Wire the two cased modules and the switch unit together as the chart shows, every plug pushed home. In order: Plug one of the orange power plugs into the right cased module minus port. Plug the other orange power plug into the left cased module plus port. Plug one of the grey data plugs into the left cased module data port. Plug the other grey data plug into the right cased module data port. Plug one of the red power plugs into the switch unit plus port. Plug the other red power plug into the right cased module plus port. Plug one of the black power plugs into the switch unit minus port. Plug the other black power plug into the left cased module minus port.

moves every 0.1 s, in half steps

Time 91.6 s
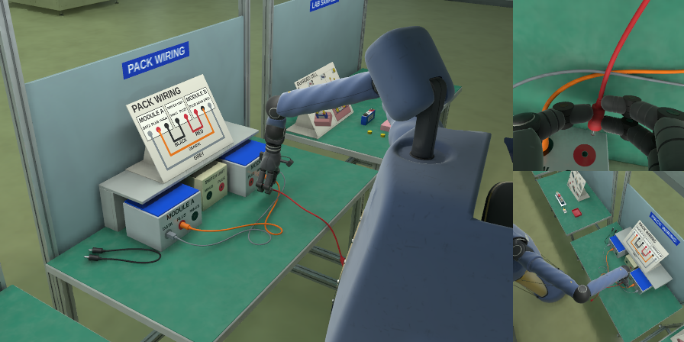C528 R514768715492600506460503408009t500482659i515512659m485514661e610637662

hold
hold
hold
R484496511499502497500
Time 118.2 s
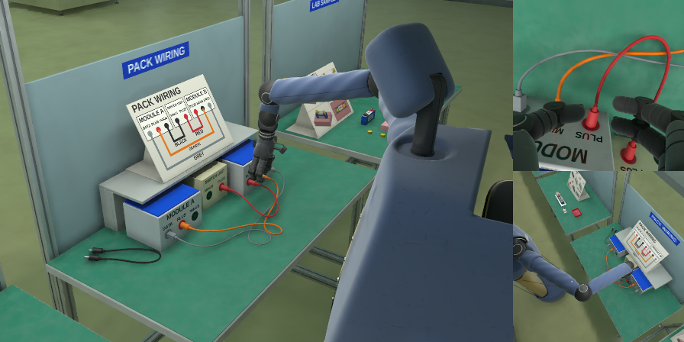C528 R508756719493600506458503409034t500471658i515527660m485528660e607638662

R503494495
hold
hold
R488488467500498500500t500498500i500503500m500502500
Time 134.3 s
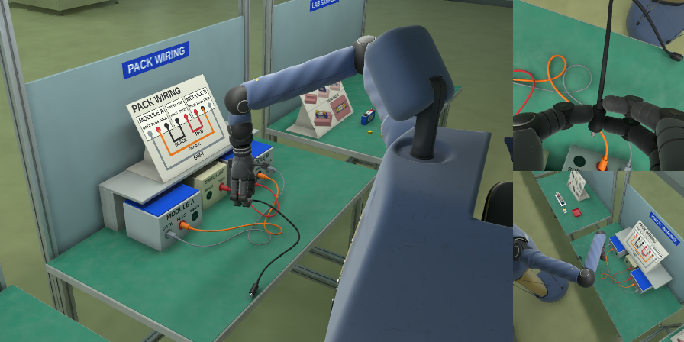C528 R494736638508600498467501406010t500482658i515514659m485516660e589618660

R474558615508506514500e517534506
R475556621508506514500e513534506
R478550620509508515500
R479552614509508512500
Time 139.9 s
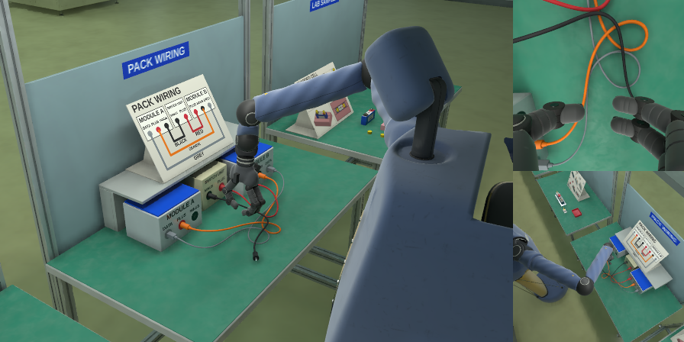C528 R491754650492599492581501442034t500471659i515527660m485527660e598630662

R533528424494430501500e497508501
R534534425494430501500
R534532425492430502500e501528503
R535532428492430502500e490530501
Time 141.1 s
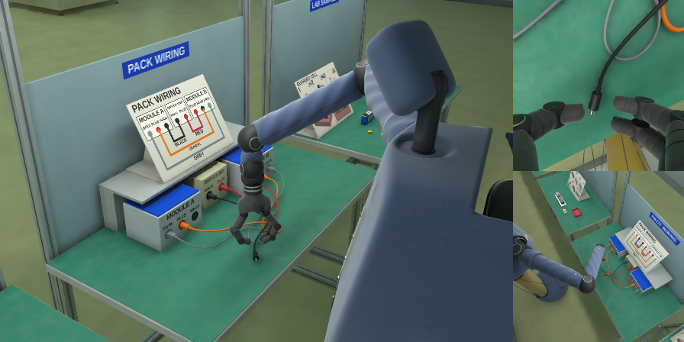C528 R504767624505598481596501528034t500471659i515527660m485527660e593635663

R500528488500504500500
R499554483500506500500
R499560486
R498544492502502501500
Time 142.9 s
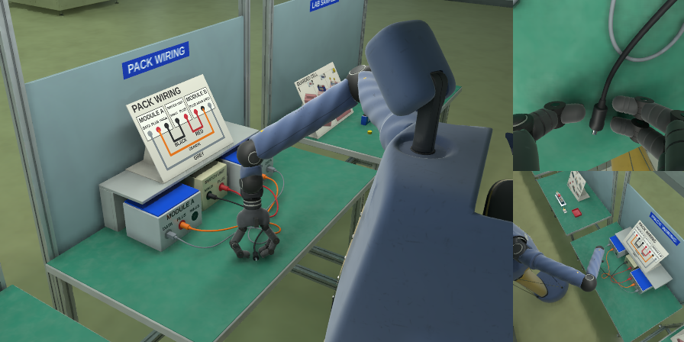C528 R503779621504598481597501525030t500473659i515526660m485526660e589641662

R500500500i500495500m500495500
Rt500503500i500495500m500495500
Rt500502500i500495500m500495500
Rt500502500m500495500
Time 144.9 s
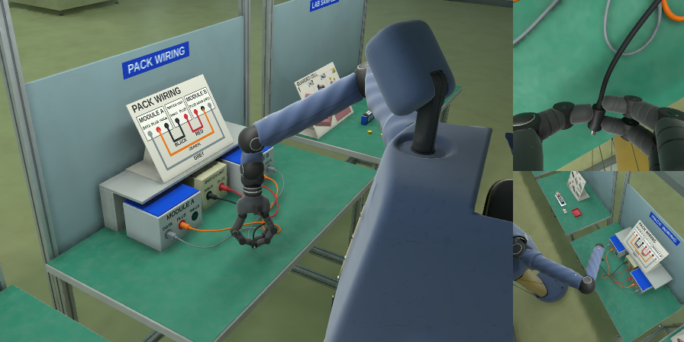C528 R502765622502598481599501517010t500482659i515514660m485515660e594637663

R478438524506548499500e519476500
R471462529506560499500e512490500
R466476533506568499500
R465478535506570499500
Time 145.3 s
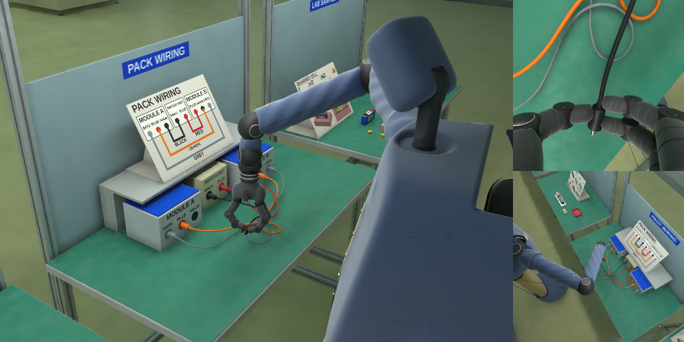C528 R495758629496599486596500473010t500482659i515514660m485515660e597633663

R467478534507570497500
R466476533507568497500
R468482530507568497500e484496499
R468488525506570499500e482496498
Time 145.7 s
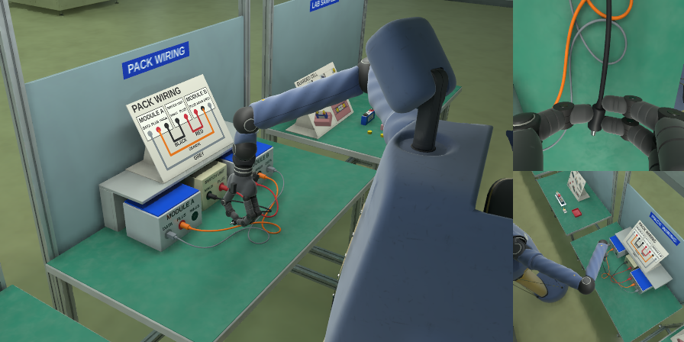C528 R488754636493599492572500430010t500482659i515514660m485515660e595633663

R469492523506570499500e479502499
R469494521503570499500e477506500
R472498515503570499500e477506500
R476506513503570499500e477508500
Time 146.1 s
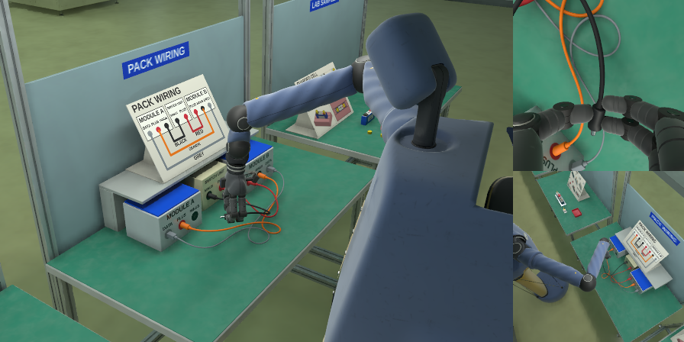C528 R482754641491600499529501404010t500482659i515514660m485515660e590633662

R478512510502570501500e476514497
R475508510502570501500
R475516510502570501500
R470514514502566501500
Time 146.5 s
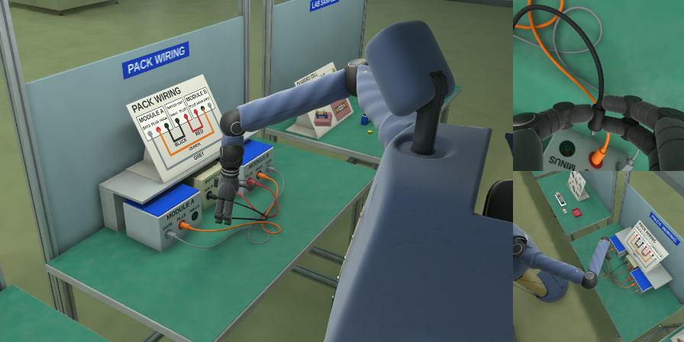C528 R476757644491600504479502402010t500482659i515514660m485515660e585635662

R460530523503554499500
R453544530503538499500
R452548529502520501500
R461544525
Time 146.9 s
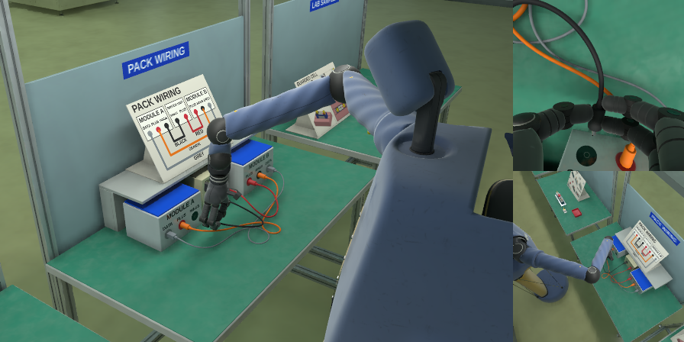C528 R466767650493600506456503410010t500482659i515513660m485515660e574640661

R480524514
R493506503e489500498
hold
hold
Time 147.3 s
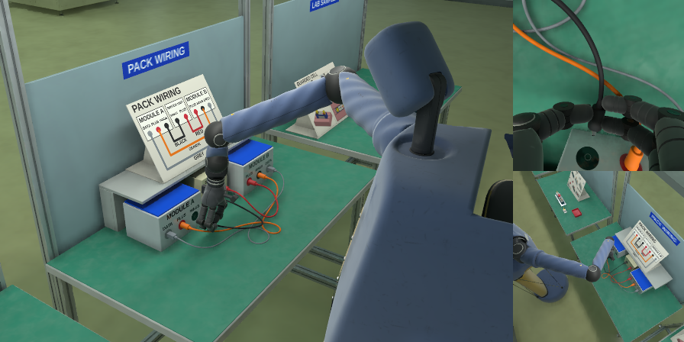C528 R465769652493600506457503410010t500482659i515513660m485515660e571641660

hold
hold
R482494510500502500500
R466490521498502499500
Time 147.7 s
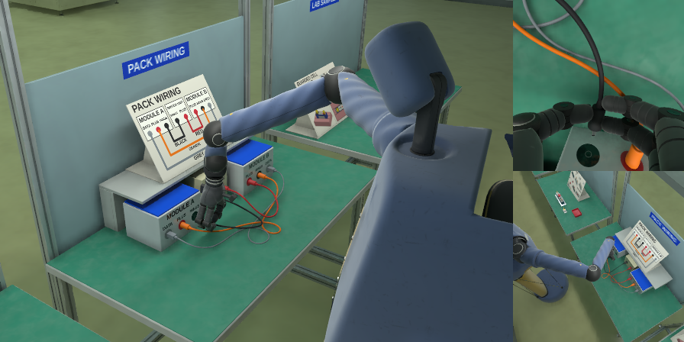C528 R462769653493600506456502410010t500482659i515513660m485515660e570641660

R462492524
R470496519
R477496514
R482494510
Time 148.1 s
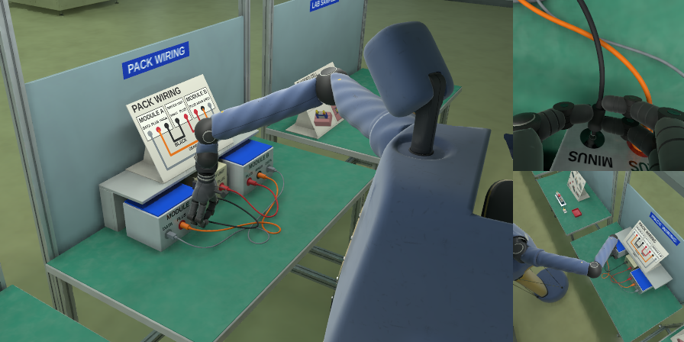C528 R456769658493600505456502410010t500482659i515513660m485515660e564641658

R488496504
R496496500
hold
hold
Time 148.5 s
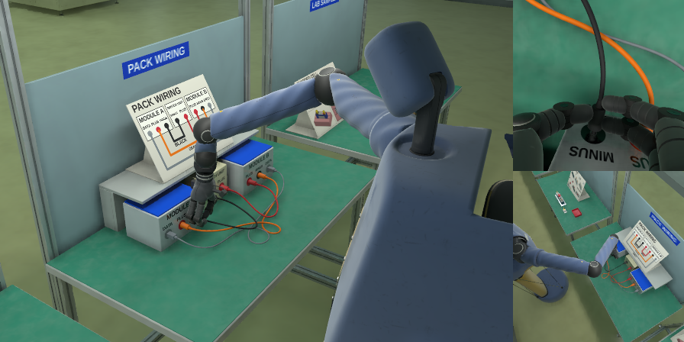C528 R455768658493600506456502410010t500482659i515513660m485515660e562641658

hold
hold
hold
R496496500
R491496504
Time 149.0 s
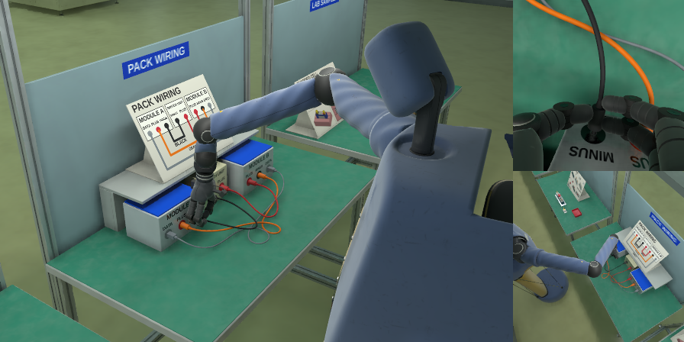C528 R455768658493600506456502410010t500482659i515513660m485515660e562641658

R484496507
R482496510
R483496508
R482496510
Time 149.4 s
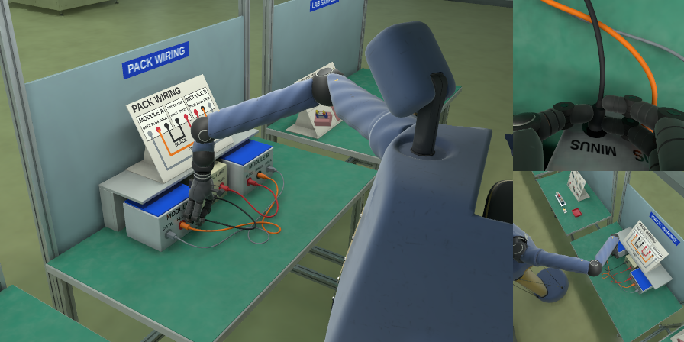C528 R452768660493600506456502410009t500482659i515514660m485515660e560642657

hold
R493496500
R499496497
R504496493
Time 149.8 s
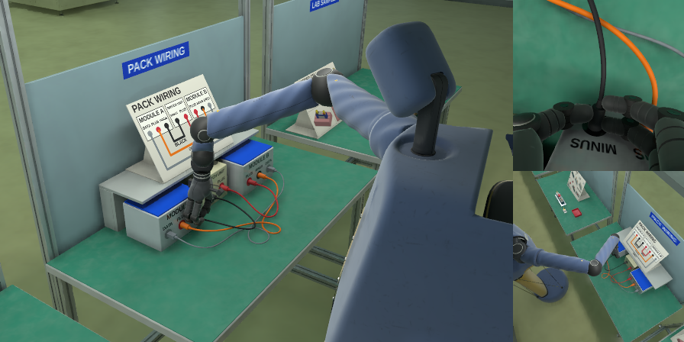C528 R452768660493600506456502410010t500482659i515514660m485515660e560642657

R504496493
R504496493
hold
hold
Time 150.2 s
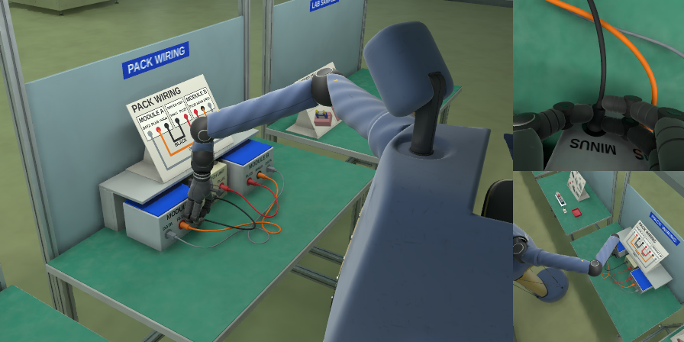C528 R452768660493600506456502410009t500482659i515513660m485514660e560642658

R502486492t500513493i500491496m500489495
R507472488t500501499i500504502m500502502
R523450479t500485505i500518506m500518506
R540430469500500500500t500481506i500524507m500519506
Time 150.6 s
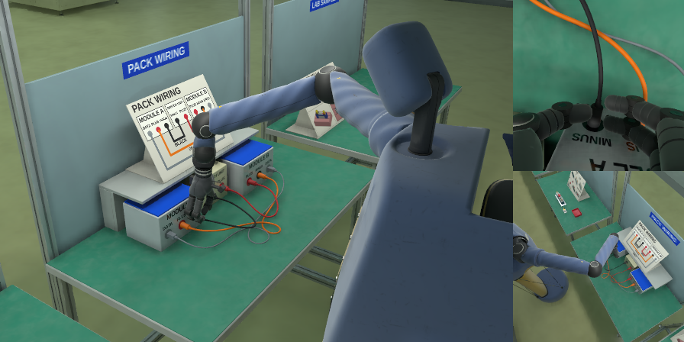C528 R455762658493600506456502410023t500476661i515522664m485522664e563640658

R565430455t500478506i500523506m500523505e560472513
R584440444t500488503m500513502e572474513
R594444438e582480512
R594446438t500499500i500502500e580486511
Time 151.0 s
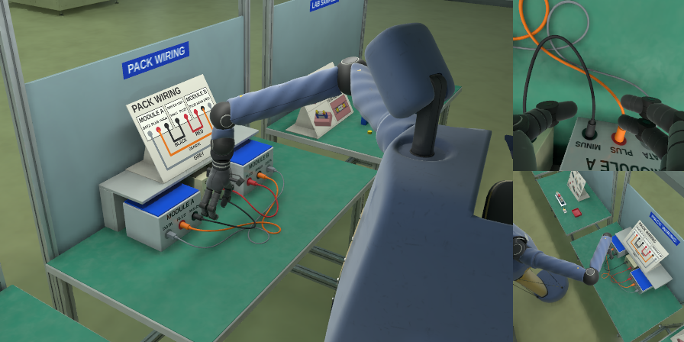C528 R472750646492599507456502410057t500460666i515539668m485539667e579634661

R580452446
R559460457
R535480474
hold
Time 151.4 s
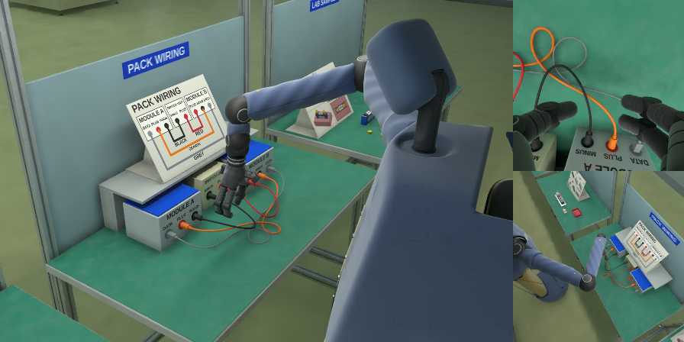C528 R483743640493600506456502410057t500460666i515540668m485539667e590632662

hold
hold
hold
hold
hold
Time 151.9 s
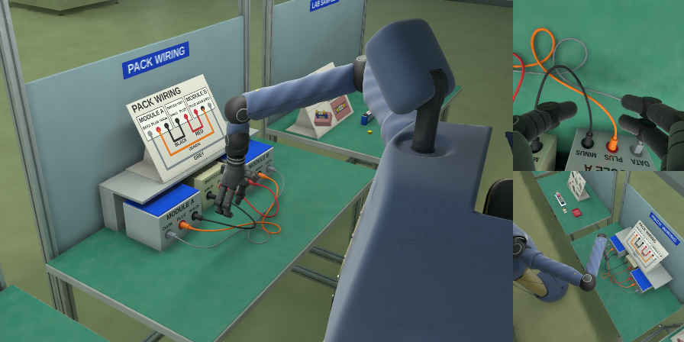C528 R483744640493600506456502410057t500460666i515540668m485539667e590632662

R500496496
hold
hold
hold
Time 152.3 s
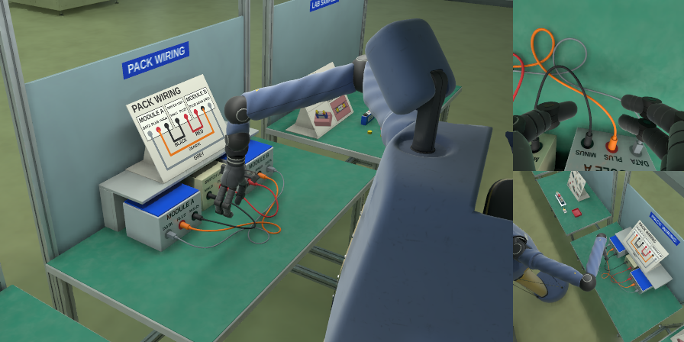C528 R482743640493600506456502410057t500460666i515540668m485539667e590632662

hold
hold
hold
hold
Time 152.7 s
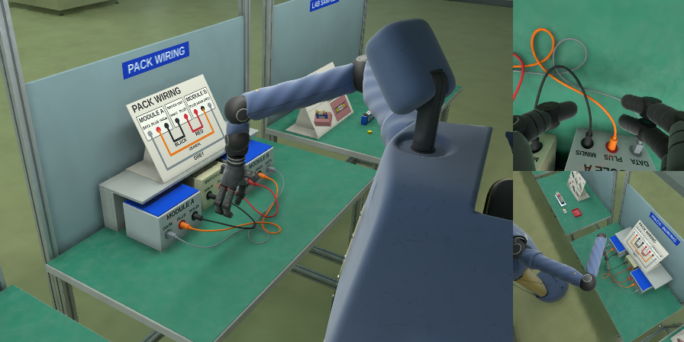C528 R482743640493600506456502410057t500460666i515540668m485539667e590632662

hold
hold
hold
hold
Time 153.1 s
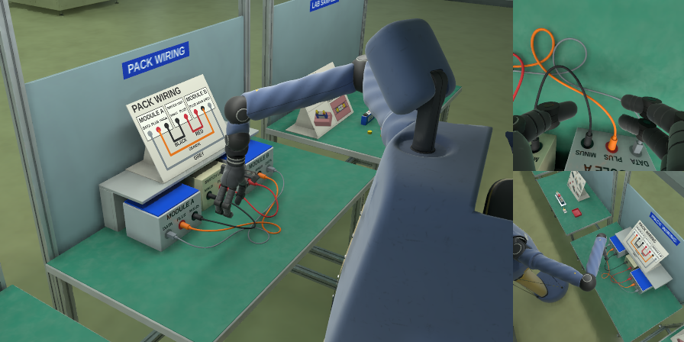C528 R482743640493600506456502410057t500460666i515540668m485539667e590632662

done
